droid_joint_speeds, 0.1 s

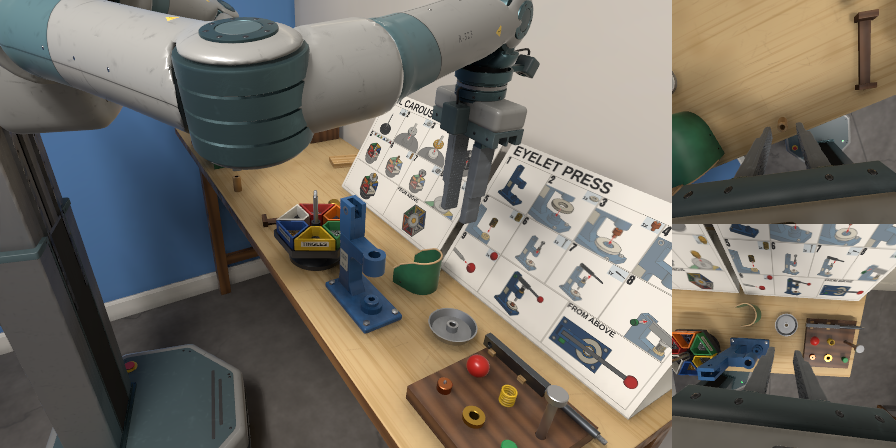R joints 82 54 -76 87 85 -97 22, 650 -420 258, 0 0 -100, 17 -99 0, 35. L joints 71 53 -106 144 57 -82 95, 337 232 88, 1 0 -100, 0 -100 0, 45. Torso joints 847. Base. Camera 331 -933 574, 21 83 -52, 97 -24 1

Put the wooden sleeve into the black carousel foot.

[0.00, 0.00, 0.00, 0.01, 0.00, 0.00, 0.01, 0.73, 0.00, 0.00, 0.00, 0.00, 0.00, 0.00, 0.00, 0.65, 0.000, 0.000, 0.000, 0.00]
